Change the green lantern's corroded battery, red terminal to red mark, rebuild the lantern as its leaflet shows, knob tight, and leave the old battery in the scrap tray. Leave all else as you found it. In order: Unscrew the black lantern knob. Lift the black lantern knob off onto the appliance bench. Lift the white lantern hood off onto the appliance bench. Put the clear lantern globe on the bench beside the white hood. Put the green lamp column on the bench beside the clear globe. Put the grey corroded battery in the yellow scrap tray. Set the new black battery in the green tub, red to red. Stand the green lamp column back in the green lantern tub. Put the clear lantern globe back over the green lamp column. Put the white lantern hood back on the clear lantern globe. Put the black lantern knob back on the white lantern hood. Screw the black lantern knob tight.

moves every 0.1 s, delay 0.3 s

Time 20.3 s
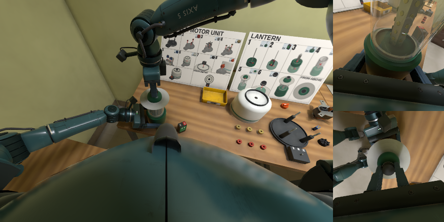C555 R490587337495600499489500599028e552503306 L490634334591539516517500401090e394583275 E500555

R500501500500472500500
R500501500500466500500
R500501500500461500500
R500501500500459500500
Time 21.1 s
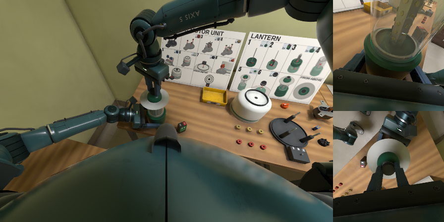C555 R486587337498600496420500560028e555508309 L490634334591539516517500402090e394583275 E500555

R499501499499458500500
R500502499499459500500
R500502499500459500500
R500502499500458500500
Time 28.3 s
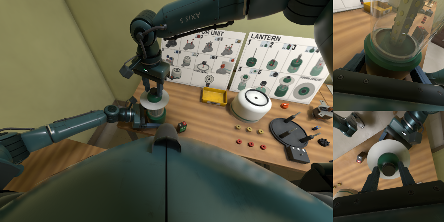C555 R486587336497600496418500557044e555509309 L490634334591539516517500401090e394583275 E500555

R500500500500530500500
R500499500500516500500
hold
R500500500
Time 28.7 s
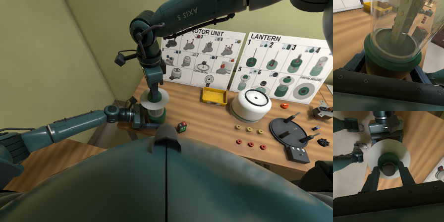C555 R489587337496600499476500597044e552504307 L490634334591539516517500401090e394583275 E500555

R500500500500500500460
R500500500500500500460
R500500500500500500462
hold
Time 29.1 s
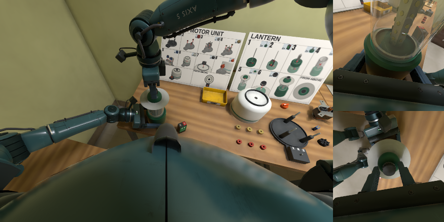C555 R489587337496600500490500599044e552503306 L490634334591539516517500401090e394583275 E500555

hold
hold
hold
hold
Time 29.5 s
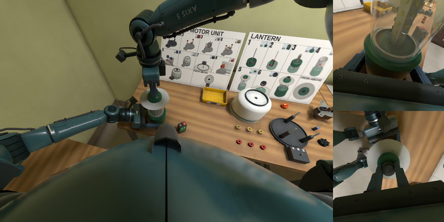C555 R490587337496600500490500599028e552503306 L490634334591539516517500401090e394583275 E500555

hold
R500500500499490500500
R500500500499479500500
R501500499500467500500
R501500499500458500500
R500500500499455500500
R500500501499454500500
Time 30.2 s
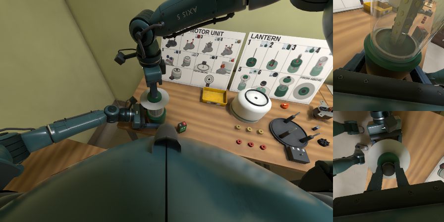C555 R488587337496600499469500595028e552504307 L490634334591539516517500401090e394583275 E500555

R500500500500453500500
R500501500500453500500
R500501500500454500500
R500501501500454500500
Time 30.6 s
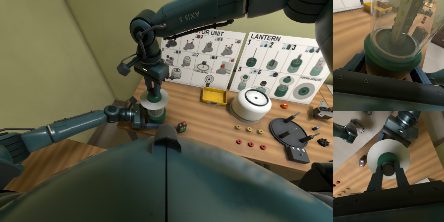C555 R485587336498600496416500555028e555509309 L490634334591539516517500401090e394583275 E500555

R500501501500453500500
R500501500500453500500
R500501500500453500500e502505501
R500501501500453500500
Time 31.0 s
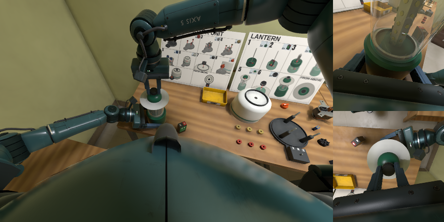C555 R484587334501600495401500488028e557513311 L490634334591538516517500401090e394583275 E500555

R499501501500453500500
R500501501500454500500
R500501500500454501500
R500501500500453500500
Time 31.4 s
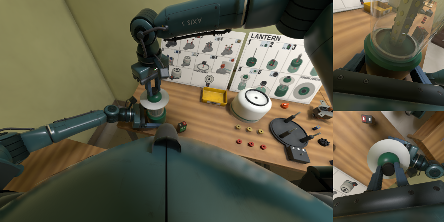C555 R484586330504600497432500427028e558516311 L490634334591538516517500401090e394583275 E500555

R499501500500453500500
R499501500500453500500
R499501500500453500500
R499501500500453500500e500504501
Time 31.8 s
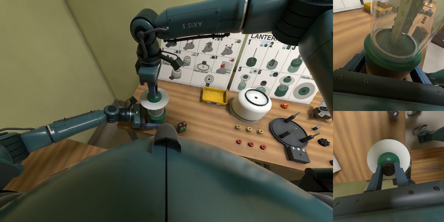C555 R487586328505600500495500400028e559519312 L490634334591538516517500401090e394583275 E500555

R499502499500453500500
R499502499500453500500
R500502499499454500500
R500502499499454500500
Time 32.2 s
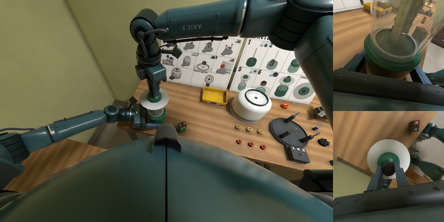C555 R490586328504600503553500415028e560522313 L490634334591538516517500401090e394583275 E500555

R500502499499453500500
R500502499500453500500
R500502499500453500500e501501500
R500502499499453500500
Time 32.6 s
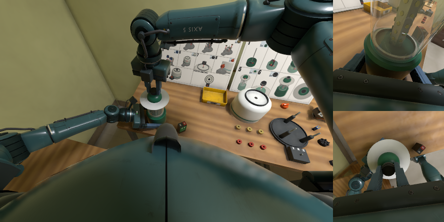C555 R493586330501600505597500477028e560524313 L490634334591539516517500401090e394583275 E500555

R500502499499453500500
R500502499500455500500
R500502499500463500500
R500502499500473500500
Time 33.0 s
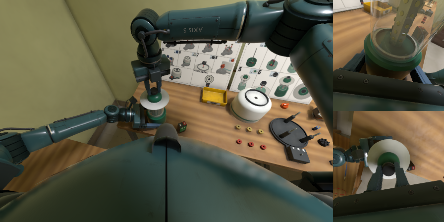C555 R493586333498600505593500537028e561525313 L490634334591539516517500401090e394583275 E500555

R500499499500485500500
R500497500
R500497500
hold
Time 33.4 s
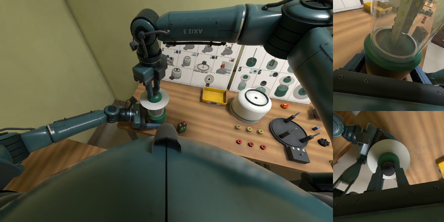C555 R492586335496600503557500582028e561527313 L490634334591539516517500401090e394583275 E500555

hold
R500500499
R501502499500500500516
R501502499
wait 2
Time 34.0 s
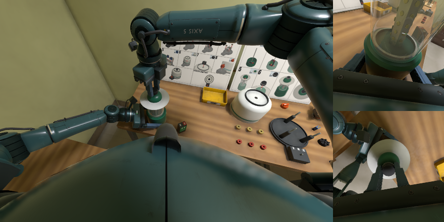C555 R492586335496600503556500583028e561527313 L490634334591539516517500401090e394583275 E500555

R500501500499503500500
R500500500499514500500
R500500500500526500500
R501500500500539499500
